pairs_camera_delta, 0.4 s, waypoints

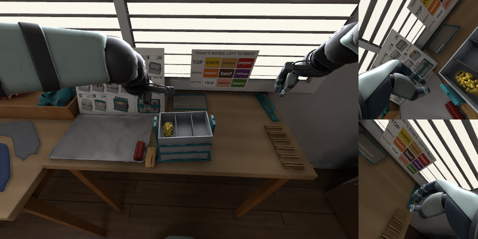R 322 -89 472, 1 69 72, 15 -72 68, 12, tips 12 27 104, 20 52 105, 5 52 105, -8 34 56. L -101 -47 488, -6 70 71, 2 71 -70, 4, tips 13 -23 105, 15 -42 105, 5 -37 62, -8 -34 55. Base. Head 3 46. Camera 513, 0 -70 -72

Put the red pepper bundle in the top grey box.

R: position x=+0 y=+0 z=+0 rotation rx=+0.0 ry=+0.0 rz=+0.0 grip=-1 thumb thumb_x=+0 thumb_y=+0 thumb_z=+0 index index_x=+0 index_y=+0 index_z=+0 middle middle_x=+0 middle_y=+0 middle_z=+0 ring ring_x=+0 ring_y=+0 ring_z=+0 | L: position x=-6 y=+17 z=+6 rotation rx=+0.0 ry=+0.5 rz=-0.5 grip=+5 thumb thumb_x=+0 thumb_y=+0 thumb_z=+0 index index_x=-2 index_y=-14 index_z=+0 middle middle_x=+0 middle_y=+0 middle_z=+0 ring ring_x=+0 ring_y=+0 ring_z=+0
